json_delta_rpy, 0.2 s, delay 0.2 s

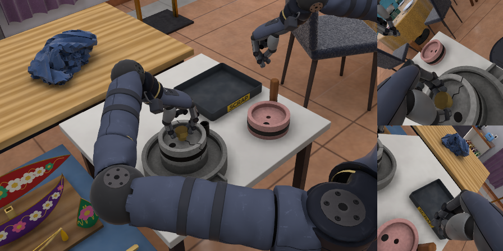R 538 -143 202, 0 0 -100, 92 39 0, 0, tips 15 57 119, 23 48 124, 5 39 119, -10 43 56, -22 42 51. L 536 159 136, 0 0 -100, 20 98 0, 29, tips 15 -23 125, 24 -66 126, 7 -67 126, -10 -40 66, -22 -39 60. Camera -87 582 785, 62 -44 -65, -63 -77 -8

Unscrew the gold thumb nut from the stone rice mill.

{"right": {"position": {"x": 0.0, "y": 0.1, "z": 0.0}}, "left": {"position": {"x": 0.0, "y": 0.1, "z": 0.0}, "grip": 0.12, "thumb": {"thumb_x": 1.1, "thumb_y": -4.7, "thumb_z": -2.2}, "index": {"index_x": -0.1, "index_y": 2.8, "index_z": -1.3}, "middle": {"middle_x": 0.0, "middle_y": 2.6, "middle_z": -1.7}, "ring": {"ring_x": 0.0, "ring_y": 0.0, "ring_z": -1.2}, "little": {"little_x": 0.5, "little_y": 0.0, "little_z": -1.2}}}
